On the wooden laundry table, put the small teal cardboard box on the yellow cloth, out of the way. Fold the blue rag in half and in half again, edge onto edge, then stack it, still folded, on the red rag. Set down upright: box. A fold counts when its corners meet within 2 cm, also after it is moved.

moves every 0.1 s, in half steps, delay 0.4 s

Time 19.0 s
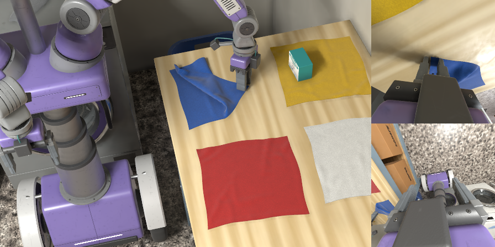C549 R381787471500600500402500482094e333706524 L510841578496600492455491411025e470721585

L498488494
L497484492
L495486492
L496494494
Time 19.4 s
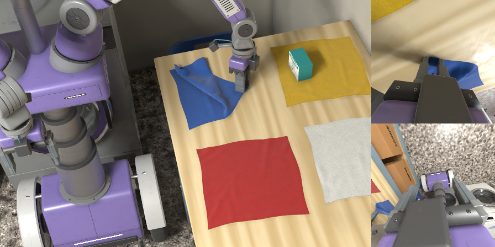C549 R381788471500600500402500482094e333706524 L509841576496600491455490411025e469721584

L498502496
L500510496
L500514498500500500487
L500510502
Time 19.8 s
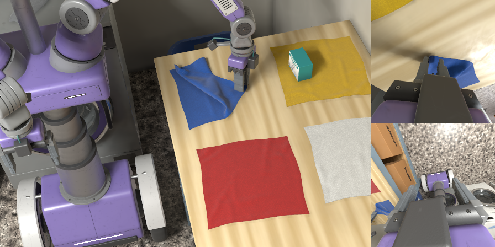C549 R381788471500600500402500482094e333706524 L508838575496600491455490411025e468719584

L502504504500500500475
L504500506
L502500506
L500498504
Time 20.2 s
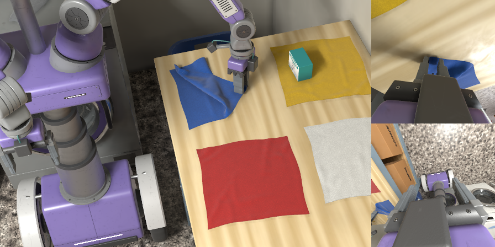C549 R381788471500600500402500482094e333706524 L508840574496600491455490411025e468720583

L500498502
hold
hold
L488474497502508498500
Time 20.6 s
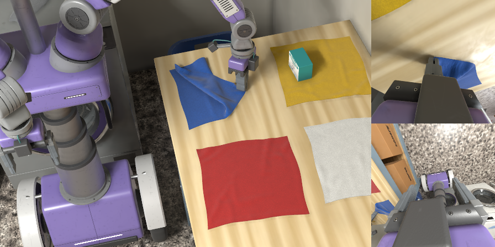C549 R381788471500600500402500482094e333706524 L509840575496600491455490411002e469720584

L472448494506516496500
L457436485510524493500
L444438478514530493500
L442448470513532491500
L441460464511532491500
